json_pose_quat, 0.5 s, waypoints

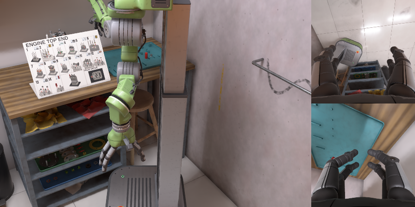R 265 -681 966, -20 -13 -97, 78 -62 -7, 22, tips 19 -19 147, 18 19 147, -18 19 146, -18 -19 146. L 96 468 924, 0 0 -100, 93 37 0, 126, tips 18 74 147, 18 -74 147, -18 -74 147, -18 74 147. Base. Camera 22 1412 1782, -4 -84 -54, -100 3 2
{"right": {"position": [0.265, -0.681, 0.966], "rotation": [0.016, 0.893, 0.433, -0.119], "gripper": 0.022, "thumb": [0.019, -0.019, 0.147], "index": [0.018, 0.019, 0.147], "middle": [-0.018, 0.019, 0.146], "ring": [-0.018, -0.019, 0.146]}, "left": {"position": [0.096, 0.468, 0.924], "rotation": [0.001, 0.561, 0.828, 0.001], "gripper": 0.126, "thumb": [0.018, 0.074, 0.147], "index": [0.018, -0.074, 0.147], "middle": [-0.018, -0.074, 0.147], "ring": [-0.018, 0.074, 0.147]}, "base": [0.000, 0.000, 0.000]}

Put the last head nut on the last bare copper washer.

{"right": {"position": [0.083, -0.698, 0.913], "rotation": [-0.006, 0.972, 0.183, -0.144], "gripper": 0.021}, "left": {"rotation": [0.001, 0.560, 0.828, 0.000]}}
